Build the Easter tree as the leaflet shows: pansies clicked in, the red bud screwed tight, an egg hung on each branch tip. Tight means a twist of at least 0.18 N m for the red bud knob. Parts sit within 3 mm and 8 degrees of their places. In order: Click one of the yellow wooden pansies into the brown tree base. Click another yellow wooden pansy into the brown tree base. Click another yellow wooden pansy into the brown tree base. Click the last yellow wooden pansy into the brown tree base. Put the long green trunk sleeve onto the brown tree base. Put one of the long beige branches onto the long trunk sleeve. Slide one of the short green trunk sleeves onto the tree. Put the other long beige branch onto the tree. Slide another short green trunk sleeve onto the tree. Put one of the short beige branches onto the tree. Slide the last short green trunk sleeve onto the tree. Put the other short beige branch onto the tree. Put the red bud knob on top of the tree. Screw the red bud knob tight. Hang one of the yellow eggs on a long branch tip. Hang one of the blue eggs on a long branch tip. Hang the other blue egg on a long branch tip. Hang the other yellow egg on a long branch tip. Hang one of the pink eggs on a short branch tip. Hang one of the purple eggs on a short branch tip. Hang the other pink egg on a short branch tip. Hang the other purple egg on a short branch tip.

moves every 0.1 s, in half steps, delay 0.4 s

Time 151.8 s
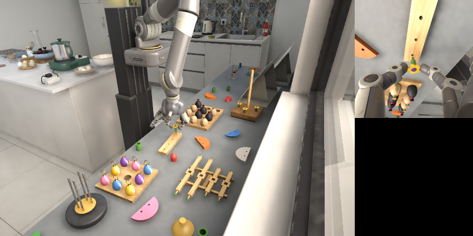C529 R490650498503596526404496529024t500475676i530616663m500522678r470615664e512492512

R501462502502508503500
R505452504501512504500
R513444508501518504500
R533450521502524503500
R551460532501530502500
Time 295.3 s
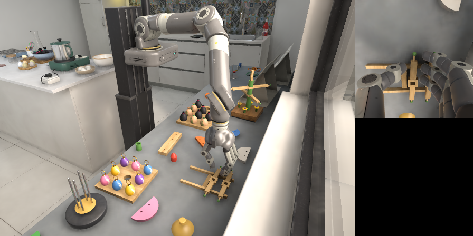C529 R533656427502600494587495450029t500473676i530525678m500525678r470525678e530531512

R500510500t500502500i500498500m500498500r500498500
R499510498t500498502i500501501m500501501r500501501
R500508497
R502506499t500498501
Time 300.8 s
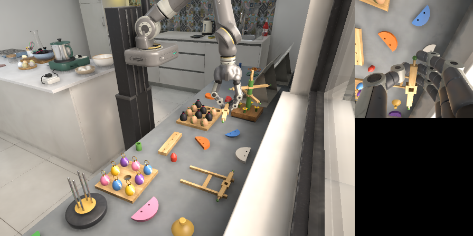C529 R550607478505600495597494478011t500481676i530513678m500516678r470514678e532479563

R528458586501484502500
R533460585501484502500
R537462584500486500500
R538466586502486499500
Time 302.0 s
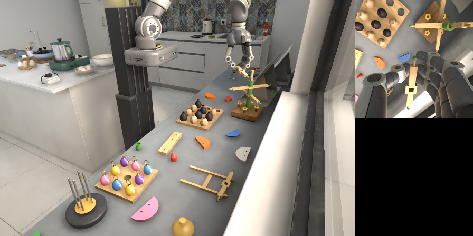C529 R574584535507600497599493512011t500481676i530513678m500515678r470514678e512463599

R534502559502494499500
R534504552500496500500
R530504547500496500500
R526506543502496499500
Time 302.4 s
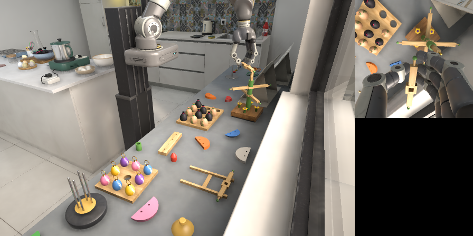C529 R585584553508600497598493519011t500481676i530513678m500515678r470514678e512465605

R521506535
R516506528
R514506522
R513506518
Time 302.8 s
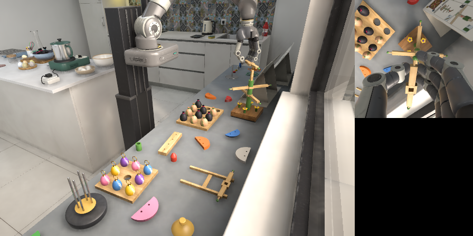C529 R592586564507600498597493522011t500481676i530513678m500515678r470514678e513468609

R508504511
R505502506
hold
hold
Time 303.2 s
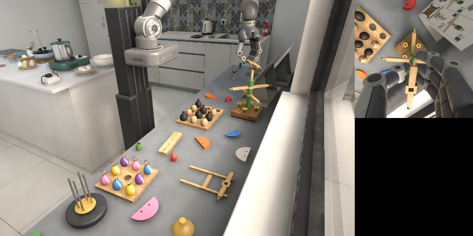C529 R595587568508600498597493522011t500481676i530513678m500515678r470514678e514470611

hold
R500500500
R501504502
R500508503498500501500
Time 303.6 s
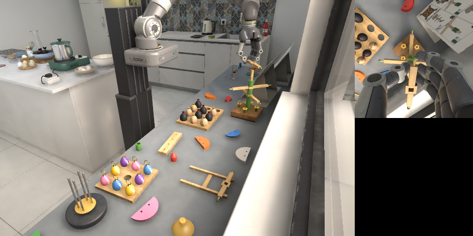C529 R596587570508600498597493522011t500481676i530513678m500515678r470514678e515471612

R498512501
R498514501498498501500
R500514500
R500514500
R500514500
R500510500
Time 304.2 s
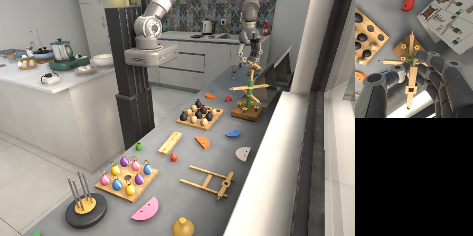C529 R596590570507600497597494522011t500481676i530513678m500515678r470514678e516472613

R500508500
R500506500
hold
hold
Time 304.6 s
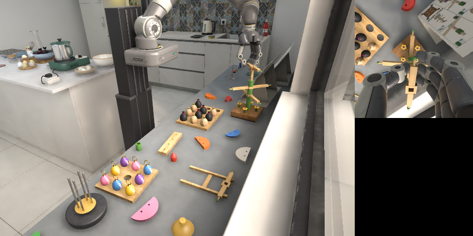C529 R597593570507600497597494523011t500481676i530513678m500515678r470514678e517473613

hold
R500502500
R500504500
R499504498
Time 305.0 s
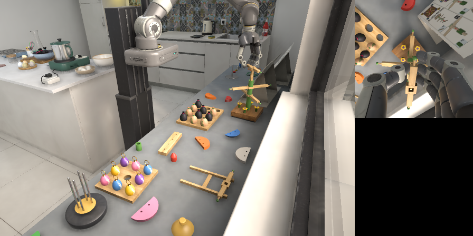C529 R597593570507600497597494523011t500481676i530513678m500515678r470514678e518474613

R499504498
R497506500
R498508501
R500508500
R500508500
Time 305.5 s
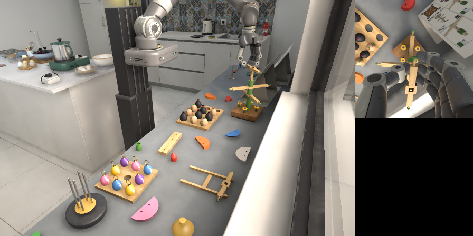C529 R597594570507600497597494523011t500481676i530513678m500515678r470514678e518474613

R500510500
R500510500
R500512500
R500514500
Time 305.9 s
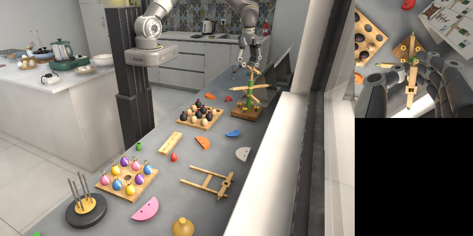C529 R596596570507600497597494523011t500481676i530513678m500515678r470514678e519475613

R500514500t500509497i500495498r500496499
R500514500
R500512500
R500510500
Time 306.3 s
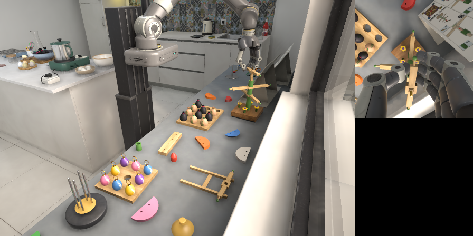C529 R597599570507600497597494523011t500481676i530513678m500515678r470514678e520476614

hold
hold
hold
R500502500
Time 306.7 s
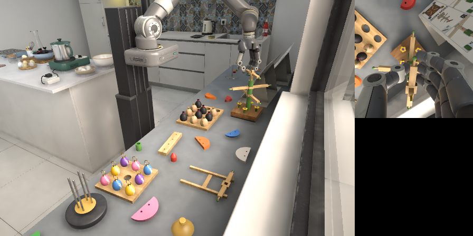C529 R597602570507600497597494523011t500481676i530513678m500515678r470514678e521478614

R500504500
R497510500
R497514500
R500516500
R501518502
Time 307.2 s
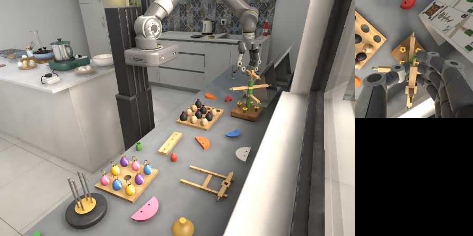C529 R597603570507600497597494523011t500481676i530513678m500515678r470514678e521478614

R500516500
R500512500
R500510500
R500508500
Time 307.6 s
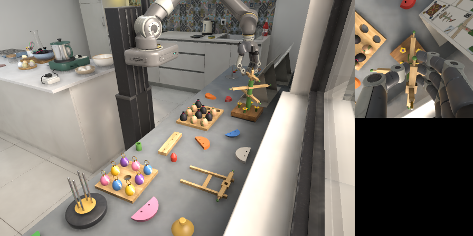C529 R597606570507600497597494523011t500481676i530513678m500515678r470514679e523480614

R500506500
hold
R499502498
hold
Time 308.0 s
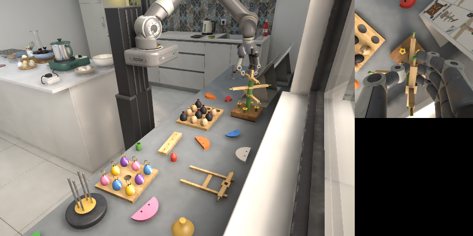C529 R597608570507600497597494523011t500481676i530513678m500515678r470514679e524481614

hold
hold
Rt500505499i500498499m500496499r500498499
Rt500501500i500499500m500499500r500499500
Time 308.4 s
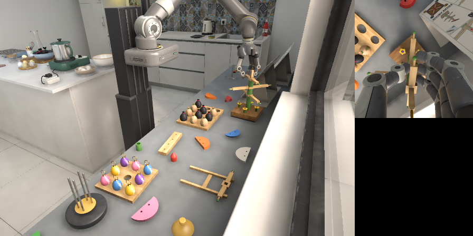C529 R596609570507600497597494523011t500481676i530513678m500515678r470514679e524481614

Rt500499500i500502500m500502500r500502500
Rt500497500i500503500m500503500r500503500
Rt500496500i500504500m500504500r500504500
Rt500492500i500510500m500508500r500509500
Rt500487500i500516500m500513500r500514500
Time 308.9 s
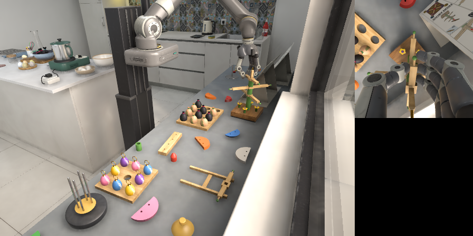C529 R597609570507600497597494523013t500480676i530513678m500516679r470515679e524481614

Rt500490500
hold
Rt500498499r500503499
hold
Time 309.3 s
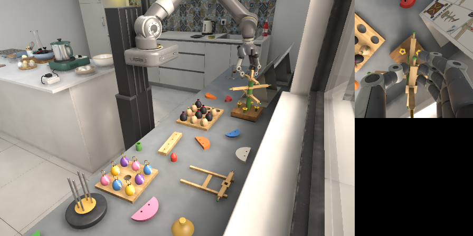C529 R597609570507600497597494523027t500473677i530522678m500524679r470523679e524481614

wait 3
R500492503
R498484504
R496474508
R492466509
